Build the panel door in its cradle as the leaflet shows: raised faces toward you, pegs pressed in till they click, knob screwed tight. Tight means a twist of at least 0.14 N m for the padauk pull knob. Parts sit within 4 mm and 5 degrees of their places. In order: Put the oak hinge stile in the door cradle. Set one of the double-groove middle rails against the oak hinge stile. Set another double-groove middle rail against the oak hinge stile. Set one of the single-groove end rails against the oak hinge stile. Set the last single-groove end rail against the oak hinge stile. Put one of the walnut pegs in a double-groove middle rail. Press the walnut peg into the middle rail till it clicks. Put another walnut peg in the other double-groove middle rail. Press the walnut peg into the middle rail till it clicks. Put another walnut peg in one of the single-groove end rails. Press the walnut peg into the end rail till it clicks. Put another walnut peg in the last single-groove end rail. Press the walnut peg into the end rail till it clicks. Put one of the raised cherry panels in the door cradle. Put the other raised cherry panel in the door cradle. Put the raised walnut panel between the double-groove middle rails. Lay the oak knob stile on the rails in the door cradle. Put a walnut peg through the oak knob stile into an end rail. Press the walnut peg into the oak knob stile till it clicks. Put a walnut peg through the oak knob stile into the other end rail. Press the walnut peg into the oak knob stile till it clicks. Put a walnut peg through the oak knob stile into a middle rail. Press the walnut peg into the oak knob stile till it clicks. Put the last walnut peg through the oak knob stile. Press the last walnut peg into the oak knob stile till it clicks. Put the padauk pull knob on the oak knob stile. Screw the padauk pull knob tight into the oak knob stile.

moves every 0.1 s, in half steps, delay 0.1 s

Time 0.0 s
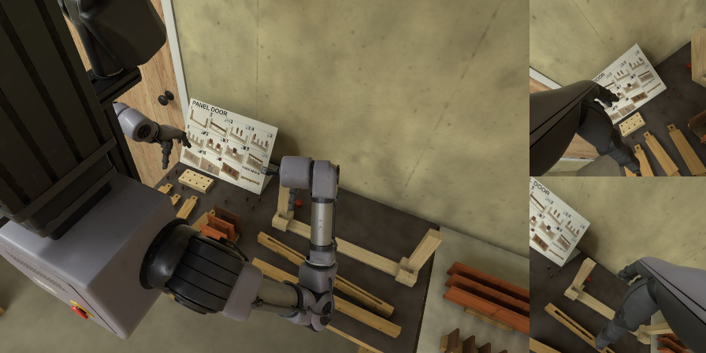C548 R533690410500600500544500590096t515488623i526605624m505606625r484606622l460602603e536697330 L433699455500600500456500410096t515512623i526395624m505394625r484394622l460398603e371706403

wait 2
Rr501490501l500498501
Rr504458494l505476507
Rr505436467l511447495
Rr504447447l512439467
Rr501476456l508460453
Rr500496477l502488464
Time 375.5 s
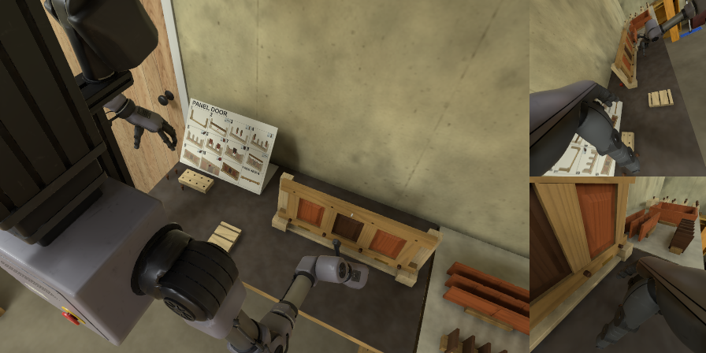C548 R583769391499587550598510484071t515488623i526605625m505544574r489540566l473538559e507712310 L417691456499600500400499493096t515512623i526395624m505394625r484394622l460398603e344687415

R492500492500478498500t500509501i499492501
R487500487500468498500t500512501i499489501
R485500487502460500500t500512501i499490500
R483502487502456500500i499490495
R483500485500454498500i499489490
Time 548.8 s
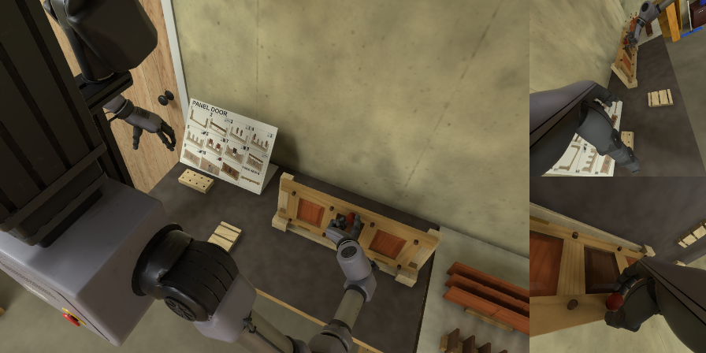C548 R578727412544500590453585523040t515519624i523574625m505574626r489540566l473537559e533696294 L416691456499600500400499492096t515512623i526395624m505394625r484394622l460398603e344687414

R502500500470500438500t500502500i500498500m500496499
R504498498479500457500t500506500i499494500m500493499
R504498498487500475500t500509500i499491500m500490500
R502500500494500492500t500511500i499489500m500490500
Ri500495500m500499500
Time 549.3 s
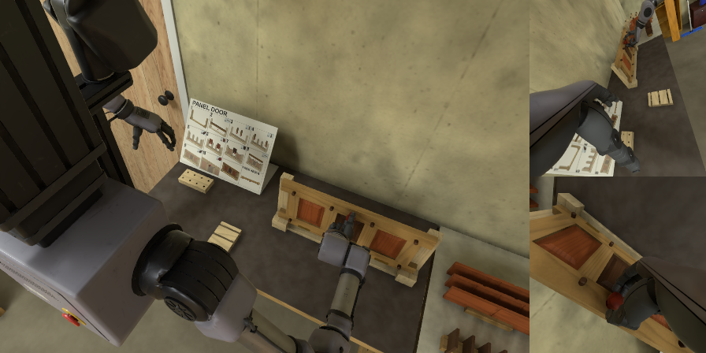C548 R578726412544500590500600501026t515526624i522567625m505567626r489540566l473537559e534695294 L416691456499600500400499492096t515512623i526395624m505394625r484394622l460398603e344687414

Rt500502500i500499500m500498499
Rt501516495i499492497m500491496r500500498l500500498
R500500502502500506500t503526490i499487495m500485494r500500497
R498502502511500523500l500500497
R498502500520500541500t503526491i499486496m500485495r500500497
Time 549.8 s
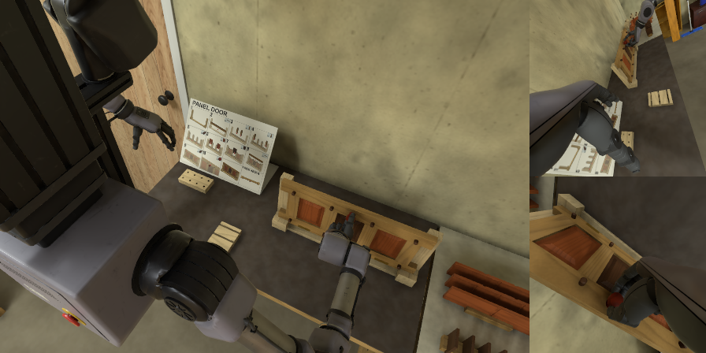C548 R578726412544500590495600502022t515528624i522565625m505566625r489540564l473537558e534695294 L416691456499600500400499492096t515512623i526395624m505394625r484394622l460398603e344687414

R498502500527500558500t503527490m500484494r500500497l500500498
R498502500532500570500t503531488i499484495m500483493l500500498
R500502500538500574500t504535485i499483494m500482492r500500497l500500498
R500502500540502576500t504536484i499482493m500481491l500500498
R500502500541502583500r500501497l500501498
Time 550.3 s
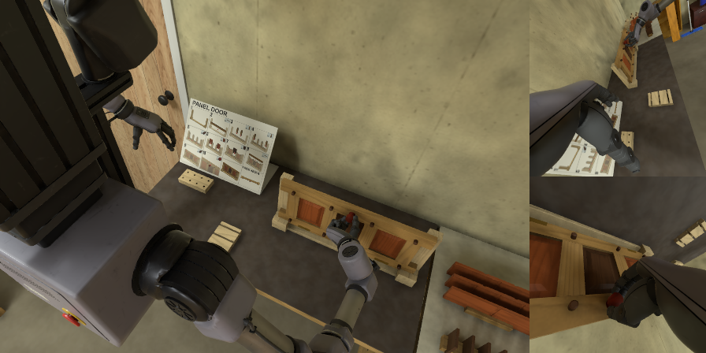C548 R578727412544501590435569531021t515529624i522564625m505565625r489540559l473537554e531698295 L416691456499600500400499492096t515512623i526395624m505394625r484394622l460398603e344687414

R498500502543500589500l500501498
R498500502547502591500
R498500502547502591500i499483494r500501499l500501498
R498500502545502593500
R500498502545502591500t504534485r500501499l500501499
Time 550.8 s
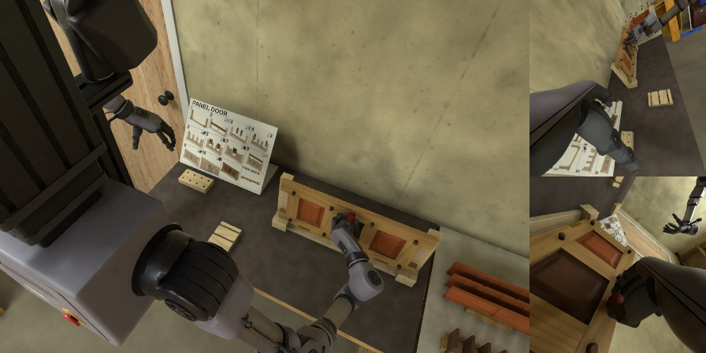C548 R578727412543501590410490543021t515529624i522564625m505565625r488541557l473539552e525703305 L416691456499600500400499492096t515512623i526395624m505394625r484394622l460398603e344687414

R500498502545502593500
R500498502545502593500t504533486i499484494m500482492r500501499l500501500
R500498502545502593500
R500498502543502591500
R500498502545502593500
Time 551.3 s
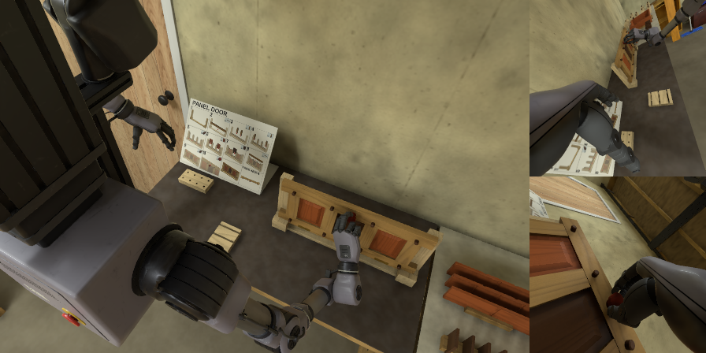C548 R578727412544501590458412521021t515529624i522564625m505565626r488543556l472540551e516708320 L416691456499600500400499492096t515512623i526395624m505394625r484394622l460398603e344687414

R500498500543502591500
R500500500543502591500
R500500500541502585500
R500500500537502580500
R500500498534502574500
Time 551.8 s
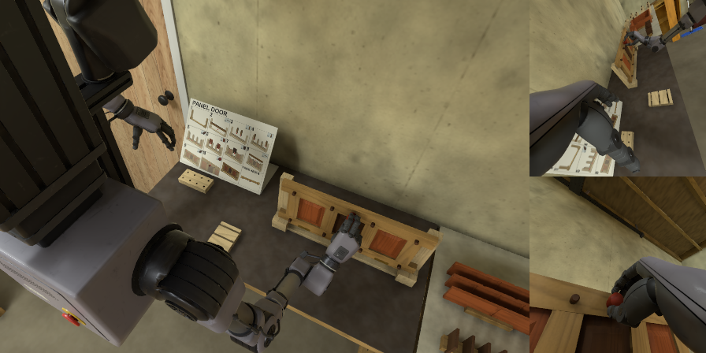C548 R577726412544500590538409481021t515529624i522564625m505565626r488543556l472540551e502712322 L416691456499600500400499492096t515512623i526395624m505394625r484394622l460398603e344687414

R502500498530500566500
R502502498527500556500
R502502498523500549500
R500502500517500543500
R502502500514500535500
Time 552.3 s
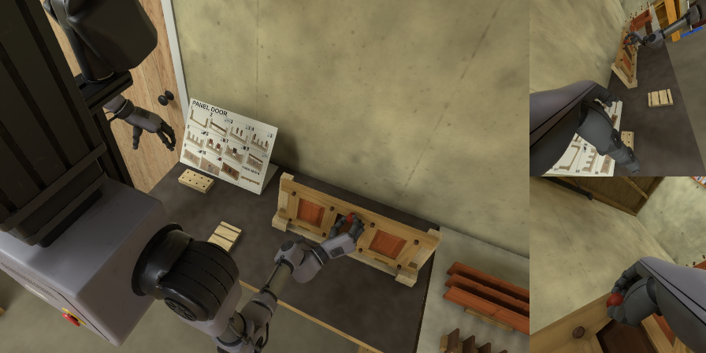C548 R577726412544500590578450462021t514529624i522563625m505565626r488543556l472540551e495714316 L416691456499600500400499492096t515512623i526395624m505394625r484394622l460398603e344687414

R502502498512500527500
R502504498507500518500
R502504498503500512500t508533486i499485495m500480491
hold
hold
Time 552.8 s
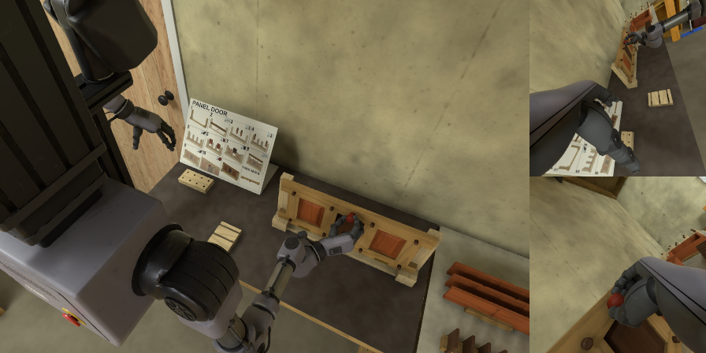C548 R577725412544500590585469458020t512529624i522563625m505566626r488543556l472540551e496714312 L416691456499600500400499492096t515512623i526395624m505394625r484394622l460398603e344687414

R502504498502500504500
R502504498509500519500
R502504498514500535500t509532486i499486495
R502504498519500545500
R502504498521500549500
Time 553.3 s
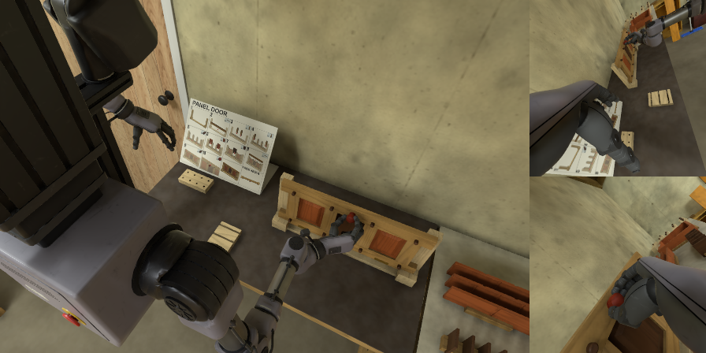C548 R578725412544500590589488456020t513529624i522563625m505566626r488543556l472540551e498714310 L416691456499600500400499492096t515512623i526395624m505394625r484394622l460398603e344687414

R502506498519500545500
R500508498518500539500
R500510498514500533500t512533486
R498512500510500527500t507532486i499489496m500476489
R498514500507500518500
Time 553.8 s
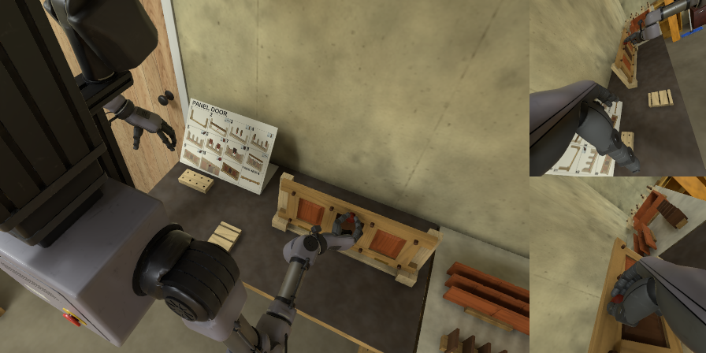C548 R578724412544499590587525457010t521537622i521557623m505566625r488543556l472540551e506712305 L417691456499600500400499493096t515512623i526395624m505394625r484394622l460398603e344687414

R496514500503500512500t496519491i499490496m500481492
R494512500t494510496i499489497m500487495
Rt494505498i499490497m500489496
Rt493501500i499492498m500490497
Rt493497502i500494498m500493498
R496502502500500500500t492493503i500496499m500495498
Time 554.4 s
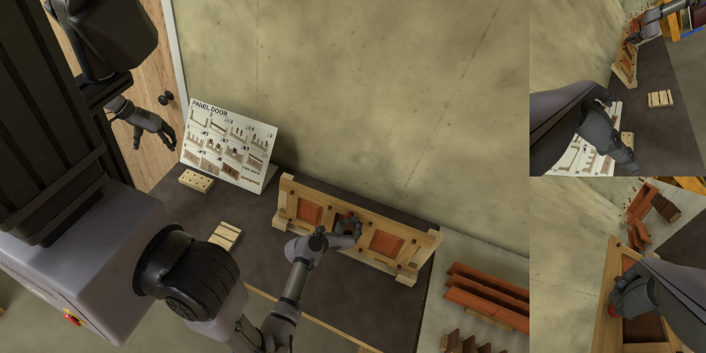C548 R579724412544500590585532458000t524550618i521557624m505558624r488543556l472540551e508711304 L417691455499600500400499493096t515512623i526395624m505394625r484394622l460398603e344687414

Rm500495498
Rt493495503i500495499m500494498
hold
Rt495495503
Rt494491503i500498499m500498499r500500501l500500501
Rt493481505i501507500m500507500r500499505l500499504
Rt492472505i501514500m500514500r501496507l501498507
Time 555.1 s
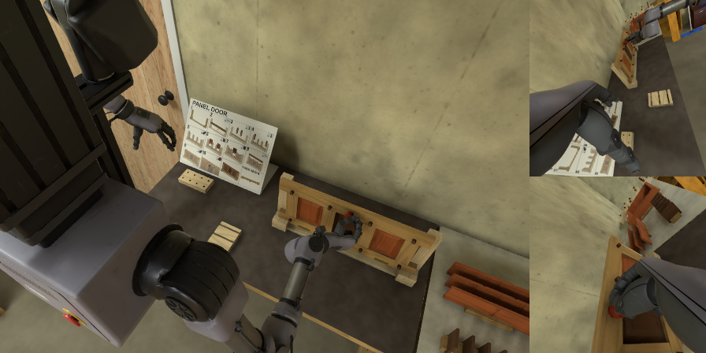C548 R579724412544500590585532459000t523549619i521559625m505558625r488543556l472540551e509711304 L416691455499600500400499492096t515512623i526395624m505394625r484394622l460398603e344687414

Rt492470505i501514500m500515500r500497507l500499505
Rt490466505r500499506l500499504
R494508504t488467504m500504500l500499502
Rt496489500l500499502
Rt501502500
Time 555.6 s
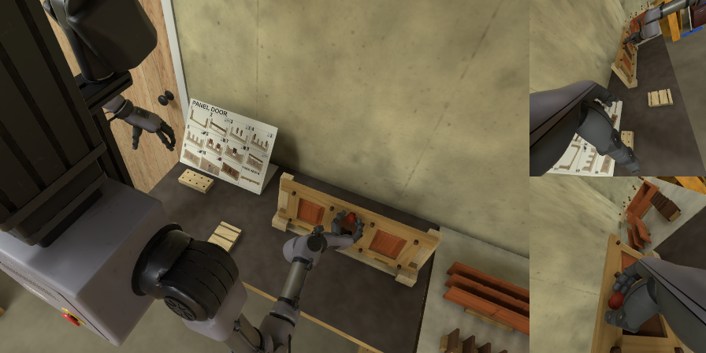C548 R578725412544500590585533459043t514516624i523574625m505574625r489540565l473538559e508711304 L416691456499600500400499492096t515512623i526395624m505394625r484394622l460398603e344687414

R500504500493500488500t502508500
R498508500484500469500
R496508500475500448500t501503500
R498506500468502434500
R498502500468502430500
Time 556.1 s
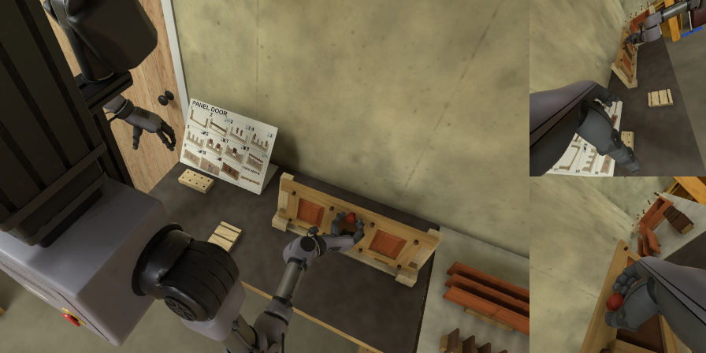C548 R578726412543500590590508457040t514519624i523574625m505574625r489540566l473537560e503713307 L416691456499600500400499492096t515512623i526395624m505394625r484394622l460398603e344687414

R500500500468500430500
R500500500468500430500
R498500502466502428500
R498498502463502420500
R498500502459500411500
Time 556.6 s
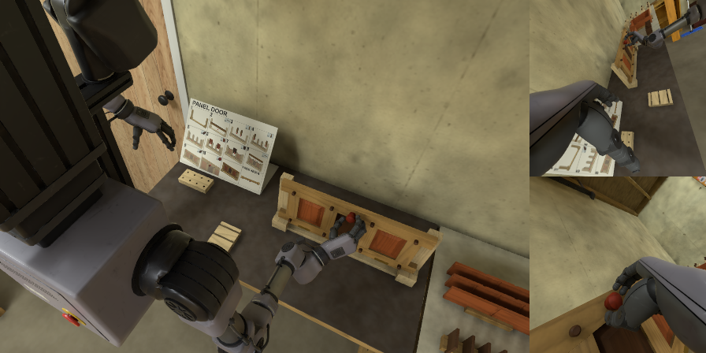C548 R578726412544501590571438466040t515519624i523574625m505574625r489540566l473537560e496714316 L416691456499600500400499492096t515512623i526395624m505394625r484394622l460398603e344687414

R498500502458498405500
R500500502456498403500
R502500500456498403500
R502500498454498401500
R502500498454498401500
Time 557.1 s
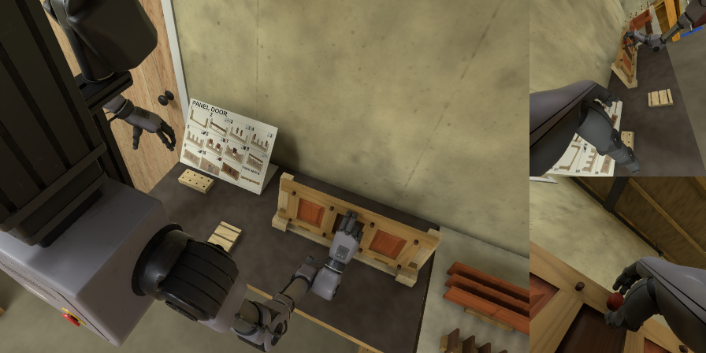C548 R577727413545501589486401508040t515519624i523574625m505574625r489540566l473537560e511710322 L416691456499600500400499492096t515512623i526395624m505394625r484394622l460398603e344687414

R502500498454498401500
R504500498452498401500
R504500496452498401500
R502498496454498401500
R502498498454496403500
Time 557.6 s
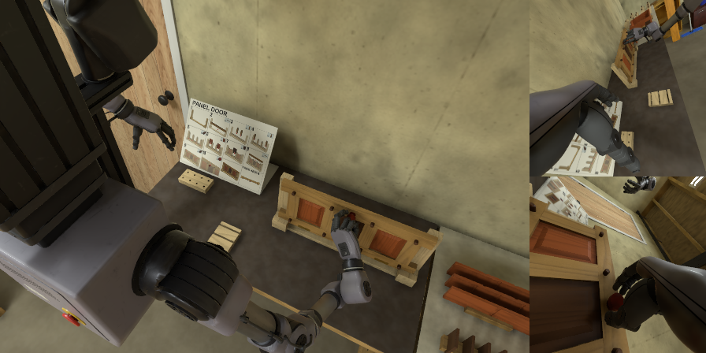C548 R578727412545501589421454540040t515519624i523574625m505574625r489540566l473537560e521706313 L416691456499600500400499492096t515512623i526395624m505394625r484394622l460398603e344687414

R502498498452498401500
R504498496454498401500
R502496496454498403500
R502496498454498405500
R500496500459498417500
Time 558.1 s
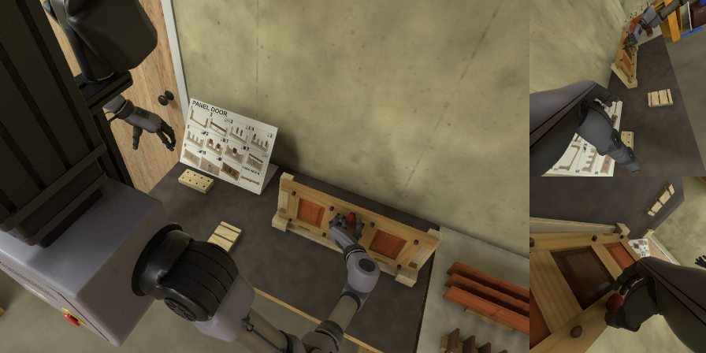C548 R578727412544500590424553538040t515519624i523574625m505574625r489540566l473537560e529700297 L416691456499600500400499492096t515512623i526395624m505394625r484394622l460398603e344687414

R498498500462498426500
R500500500466498430500
R502500498466498430500
R502498498471500442500t500503500i500497500m500497500
R504498500480502463500t500506500i499494500m500494500
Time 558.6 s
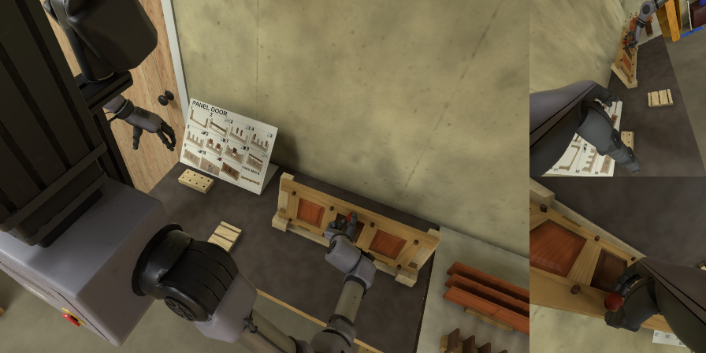C548 R578726412543499590481598510040t515519624i523574625m505574625r489540566l473537560e534695293 L416691456499600500400499492096t515512623i526395624m505394625r484394622l460398603e344687414

R502500500487500481500t500509500i499491500m500491500
Rt500511500i499490500m500489500
Rt500504500i500499500m500498500
R500500500500500500500t501514496i500494498m500494497r500500498l500500498
Rt503528489i499488496m500488494r500500497
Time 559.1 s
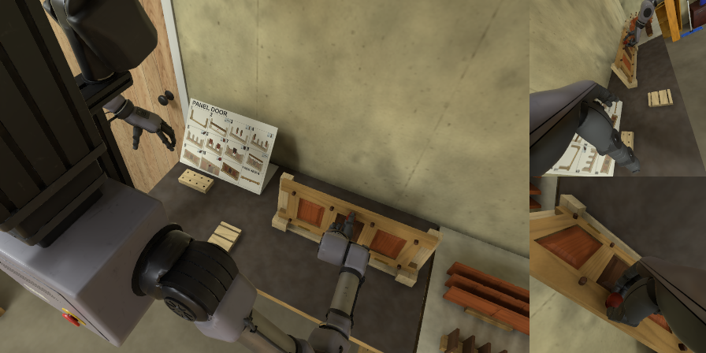C548 R578726412544501590499600500024t515527625i522566626m505566626r489540566l473537560e534695294 L416691456499600500400499492096t515512623i526395624m505394625r484394622l460398603e344687414

Rt504534485i499483494m500484492l500500497
R500502500504500508500t504532486r500500497
R498502500511500523500t504534485i498481493m500481492r500500497l500500498
R498504500518500537500l500500498
R498504500523500549500t506534485r500500497l500500498
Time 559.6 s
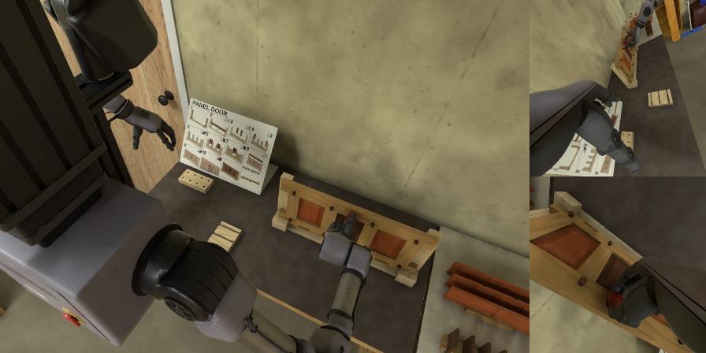C548 R578726412544500590492600504021t513530624i522565625m505566625r489540562l473537556e534695294 L416691456499600500400499492096t515512623i526395624m505394625r484394622l460398603e344687414

R498502500525500554500t509535484i499483494l500500498
R498502500525500552500
R498500500523500545500t516535484i499486495r500501498l500501498
R500500500520502537500
R500498502516502531500t522535485i499488496m500479491r500501498l500501498
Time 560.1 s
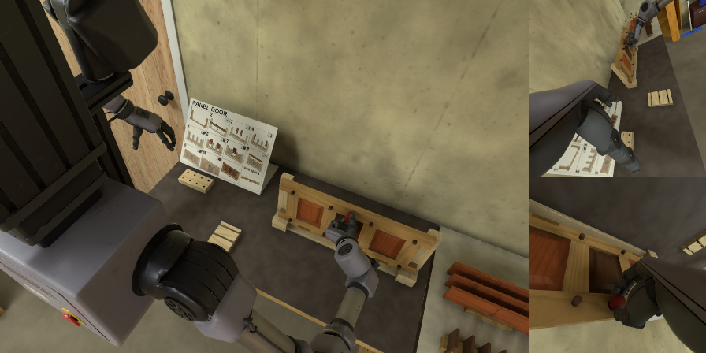C548 R578727412543501590451584523019t503530622i522561624m505567625r489540558l473538553e533696294 L416691456499600500400499492096t515512623i526395624m505394625r484394622l460398603e344687414

R498498502513500523500t515534485i499490496m500478490r500501499
R498496504511500517500t505529487i499489497m500474489r500501499l500501499
R500492504507500510500t495514494i499489496m500480492r500501499
R502490502504500504500t495509496i499488496m500483493r500501499l500501499
Rt494507498i499489497m500484494l500501499
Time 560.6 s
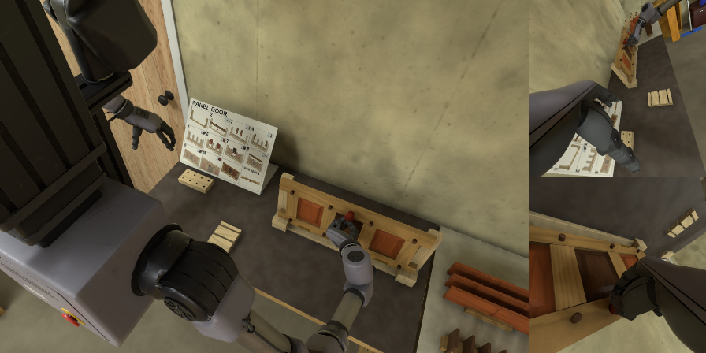C548 R578728412544501590435570531000t524550617i521558624m505563625r488542556l472539551e531698296 L416691456499600500400499492096t515512623i526395624m505394625r484394622l460398603e344687414

Rt494502500i499492498m500487495
Rt493497502i500495498m500489496
Rt493493503i500497499m500492497
R502492502505500510500t493489504i500499499m500494497
R502492502514500529500t492488505i500499500m500495498r500500501l500500501
R502494504521500543500t492487505i500499500r500499502l500499502
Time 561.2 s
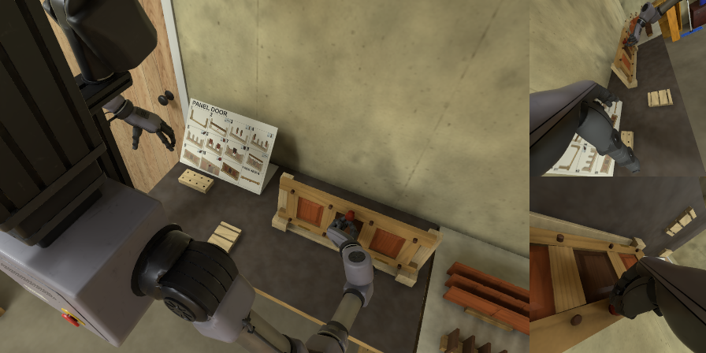C548 R578727412544501590433567532000t523549618i522559625m505563626r488543556l472540550e530698296 L416691455499600500400499492096t515512623i526395624m505394625r484394622l460398603e344687414

R502494504525500550500t493487505i500499500m500495498r500499503l500499503
R504494504525502550500t493487504i500500501r500499504l500499503
R504494504521502543500i500501500m500495498r500499504l500499503
R504494504520500535500t494489503r500499504l500499503
R504494504516500527500t494490503l500499503
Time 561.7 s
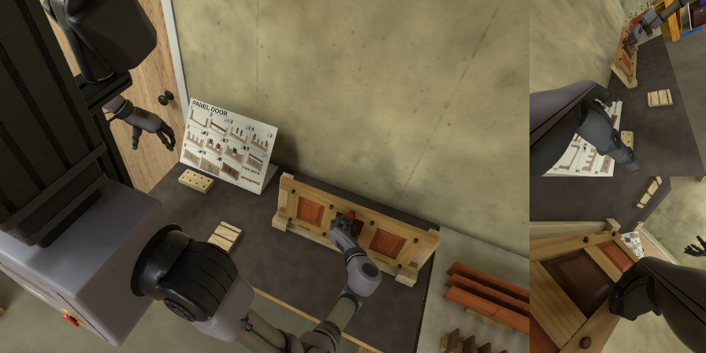C548 R577728411544501590413526542004t521543621i522559626m505565626r488541560l473539554e527702300 L416691455499600500400499492096t515512623i526395624m505394625r484394622l460398603e344687414

R504494504511500521500r500499502
R504494504505500512500t495498501i500498500m500493498r500500501
R504494504504500506500t495503499i500497499m500492497r500500498l500501498
Ri500497499
Rt495502499r500500497
